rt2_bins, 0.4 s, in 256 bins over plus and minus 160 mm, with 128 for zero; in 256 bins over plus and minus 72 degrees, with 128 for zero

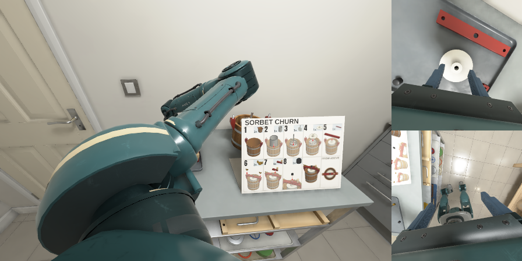R 337 -104 376, 0 0 -100, 0 -100 0, 110. L 220 612 74, 4 20 -98, 98 -20 0, 56. Base. Head 62 35. Camera 71 78 512, 39 73 -57, 88 -47 0

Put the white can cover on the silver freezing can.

0 128 128 128 128 128 128 0 128 128 119 128 128 128 126 128 128 128 128 128
